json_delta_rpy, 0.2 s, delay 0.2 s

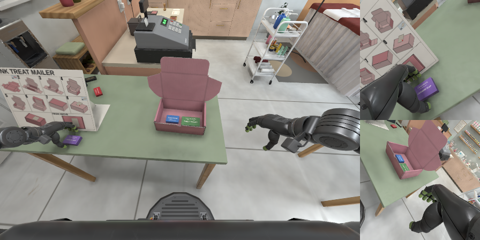R 325 -286 163, 0 0 -100, 91 42 0, 70, tips 15 4 124, 21 89 126, 4 89 125, -13 90 122, -27 91 109. L 400 534 30, 3 -1 -100, -99 12 -3, 73, tips 15 -3 124, 21 -91 125, 4 -91 126, -13 -91 121, -28 -92 108. Base. Head 0 52. Camera 76 1 602, 60 0 -80, 0 -100 0

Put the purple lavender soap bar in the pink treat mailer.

{"right": {"position": {"x": -0.2, "y": -0.4, "z": -0.1}}, "left": {"position": {"x": -0.5, "y": -0.2, "z": -0.7}}}
